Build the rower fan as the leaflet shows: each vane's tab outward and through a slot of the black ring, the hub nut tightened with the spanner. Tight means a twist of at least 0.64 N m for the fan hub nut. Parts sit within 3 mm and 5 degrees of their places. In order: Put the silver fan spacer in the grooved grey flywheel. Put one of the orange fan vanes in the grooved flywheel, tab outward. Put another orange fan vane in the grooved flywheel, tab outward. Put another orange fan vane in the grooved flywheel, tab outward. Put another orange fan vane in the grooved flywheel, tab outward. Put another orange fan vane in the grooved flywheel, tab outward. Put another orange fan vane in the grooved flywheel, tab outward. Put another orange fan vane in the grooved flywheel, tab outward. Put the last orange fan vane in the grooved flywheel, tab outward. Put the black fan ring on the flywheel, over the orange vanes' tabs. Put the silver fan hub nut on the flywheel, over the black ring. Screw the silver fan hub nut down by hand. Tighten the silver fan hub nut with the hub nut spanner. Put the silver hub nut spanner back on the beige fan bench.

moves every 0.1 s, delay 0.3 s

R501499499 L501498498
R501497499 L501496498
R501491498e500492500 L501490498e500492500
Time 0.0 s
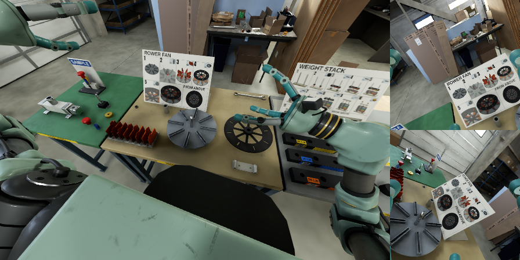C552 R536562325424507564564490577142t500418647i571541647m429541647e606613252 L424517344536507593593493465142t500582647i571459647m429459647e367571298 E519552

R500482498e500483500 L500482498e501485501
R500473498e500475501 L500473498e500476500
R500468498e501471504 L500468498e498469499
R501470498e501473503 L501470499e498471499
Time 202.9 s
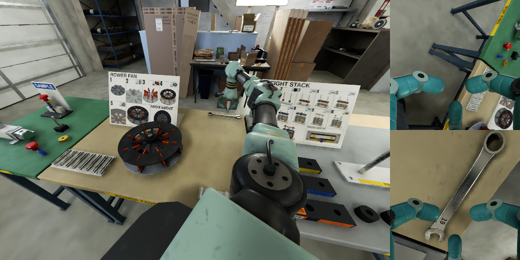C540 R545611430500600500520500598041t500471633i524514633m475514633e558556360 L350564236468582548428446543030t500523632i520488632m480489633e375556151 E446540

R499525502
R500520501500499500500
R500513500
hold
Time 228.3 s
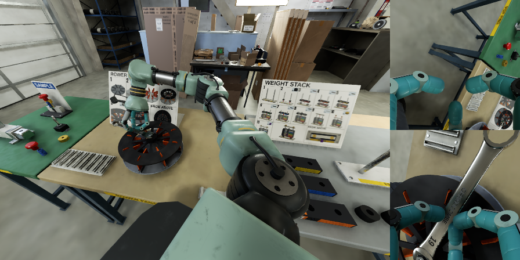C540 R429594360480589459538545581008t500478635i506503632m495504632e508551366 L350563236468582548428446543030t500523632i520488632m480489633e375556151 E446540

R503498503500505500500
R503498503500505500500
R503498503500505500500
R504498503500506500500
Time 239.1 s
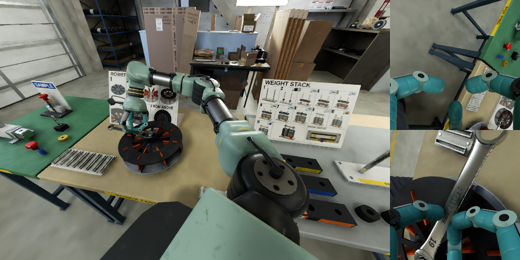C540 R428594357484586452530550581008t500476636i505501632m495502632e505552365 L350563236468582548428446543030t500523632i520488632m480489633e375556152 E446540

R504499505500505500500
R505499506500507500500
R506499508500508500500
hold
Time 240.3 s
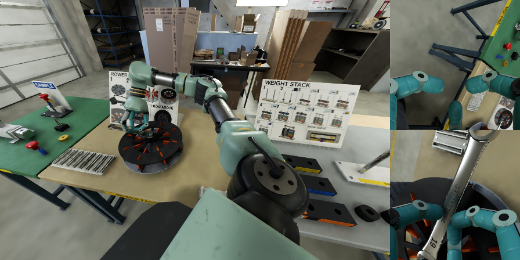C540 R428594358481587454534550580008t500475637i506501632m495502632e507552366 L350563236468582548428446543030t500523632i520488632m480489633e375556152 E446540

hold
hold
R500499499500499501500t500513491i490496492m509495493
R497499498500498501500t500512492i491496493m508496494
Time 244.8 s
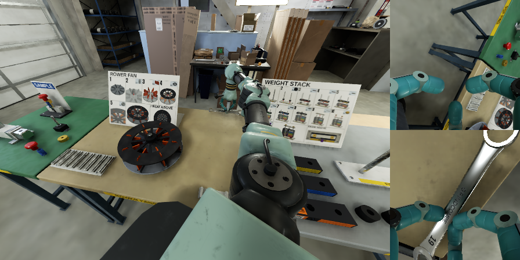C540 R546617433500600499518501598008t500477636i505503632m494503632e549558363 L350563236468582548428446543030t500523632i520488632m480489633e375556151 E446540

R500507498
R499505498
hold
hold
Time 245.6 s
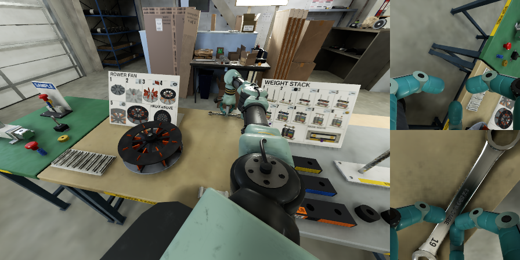C540 R546622433500600500518501598010t500478634i505506633m494506633e549560363 L350563236468582548428446543030t500523632i520488632m480489633e375556152 E446540

R500498499
hold
hold
hold
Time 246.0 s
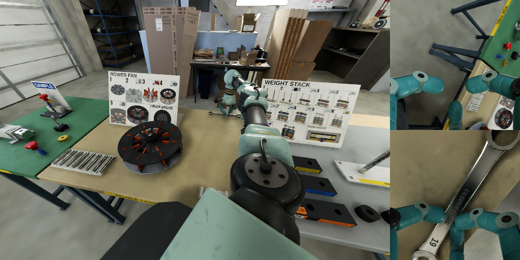C540 R546622433500600499518501598010t500478634i505506633m494506633e549560363 L350563236468582548428446543030t500523632i520488632m480489633e375556152 E446540

R500498498
hold
hold
R500498499
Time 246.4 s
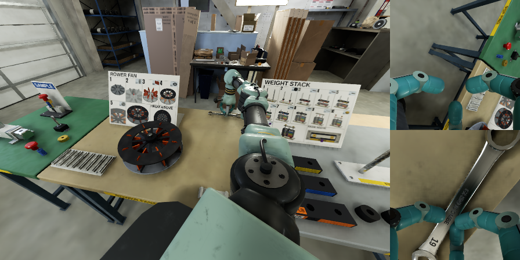C540 R546622433500600499518501598010t500478634i505506633m494506633e549560363 L350563236468582548428446543030t500523632i520488632m480489633e375556152 E446540

hold
R500499499t500506496i496495495m503496495
R500500499t500501497i506501498m494501498
Rt500495498i517507499m484507499
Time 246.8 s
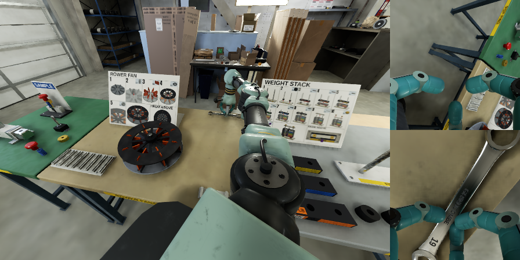C540 R546622433500600499518501598010t500478634i505506633m494506633e550560363 L350563236468582548428446543030t500523632i520488632m480489633e375556151 E446540

R499500499t500493500i519509501m482508501
Rt500493501i518509501m483508501
R500498498i509505501m492504501
Rt500499500i503502500
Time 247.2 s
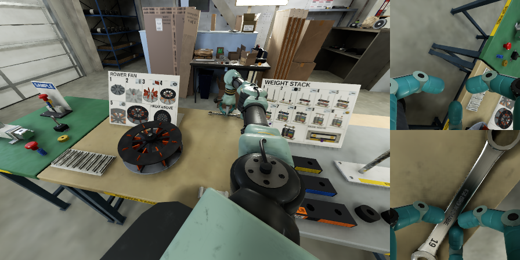C540 R546623433500600499518501598022t500476632i514508632m486509631e549560363 L350563236468582548428446543030t500523632i520488632m480489633e375556151 E446540

hold
Ri499499500
R500497498
R500490498
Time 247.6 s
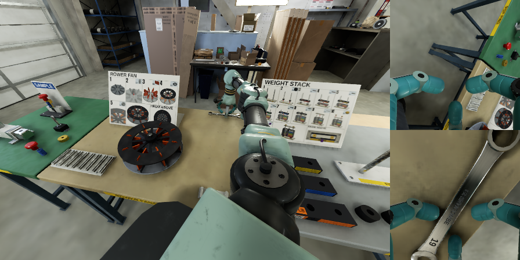C540 R546623433500600500518500598043t500471633i526515633m474515633e549560363 L350563236468582548428446543030t500523632i520488632m480489633e375556151 E446540

R500479498501500500500
R501469503504500499500
R502464510509500499500i500501500
R502467515511500498500t500495503i506504505m494503505
R503473516511500499500i503502503m497502503
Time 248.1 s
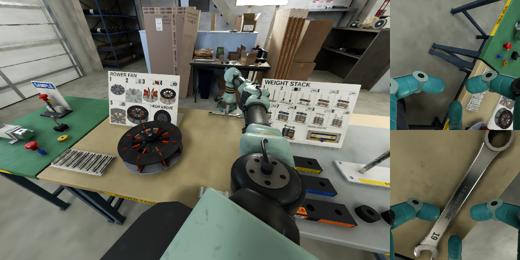C540 R546618433500600500518500598042t500471633i525514633m474515633e550559363 L350563236468582548428446543030t500523632i520488632m480489633e375556151 E446540

R502478516509500499500t500495503i507504506m494504506
R503481516509500499500t500493508i508504509m493505509
R502482517509500498500t500491509i508504509m492505509
R503482516509500498500t500486508i509505505m491505505
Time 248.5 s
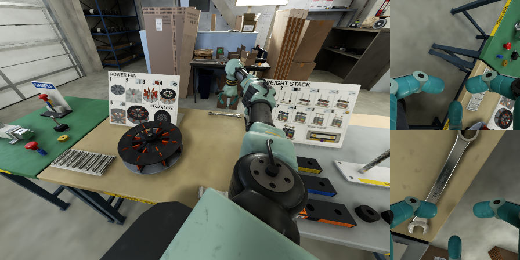C540 R547608439502599513518487598051t500467636i528517636m471517636e553555362 L350563236468582548428446543030t500523632i520488632m480489633e375556151 E446540

R502482516508500499500t500497503i503502503m497502503
R503482515508500499500t500494501i505503500m495502500
R502483514508500499500t500500501i502501501m498501501
R502484513508500498500t500489501i509505501m491505501
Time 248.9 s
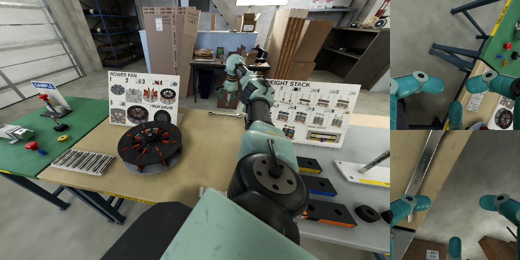C540 R548601446503597523518476596074t500455645i538522645m462523645e551553362 L350563236468582548428446543030t500523632i520488632m480489633e375556151 E446540

R502487509t500482501i515509501m485509501
hold
R500496500501500500500
hold
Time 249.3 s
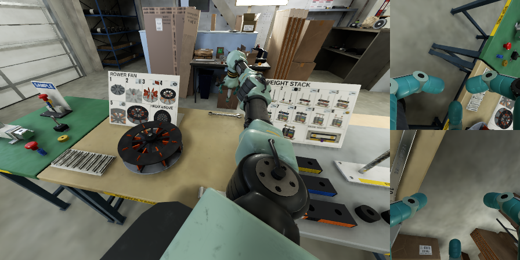C540 R549596452505595532517467593087t500449647i544526647m455526647e548551363 L350563236468582548428446543030t500523632i520488632m480489633e375556151 E446540

hold
hold
hold
hold
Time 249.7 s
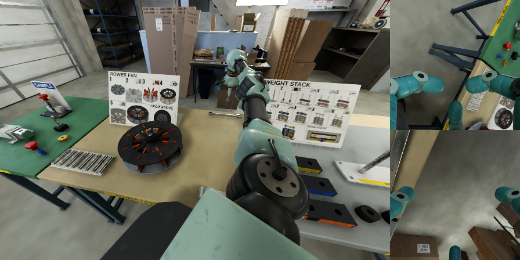C540 R549595453505594533517466593113t500436647i555532647m445532647e546550364 L350563236468582548428446543030t500523632i520488632m480489633e375556151 E446540

R499498496
hold
hold
hold
hold
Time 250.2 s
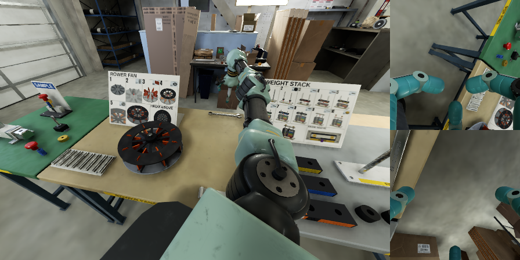C540 R549595453505594533517466593113t500436647i556532647m444532647e547550363 L350563236468582548428446543030t500523632i520488632m480489633e375556151 E446540

hold
hold
hold
hold
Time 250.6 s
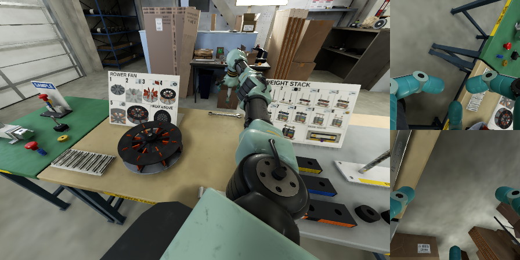C540 R549595452505594533517466593113t500436647i556532647m444532647e548550363 L350563236468582548428446543030t500523632i520488632m480489633e375556151 E446540

hold
hold
hold
hold
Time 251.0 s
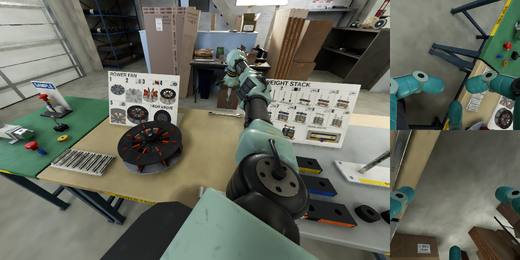C540 R549595452505594533517466593113t500436647i556532647m444532647e548550363 L350563236468582548428446543030t500523632i520488632m480489633e375556151 E446540

done
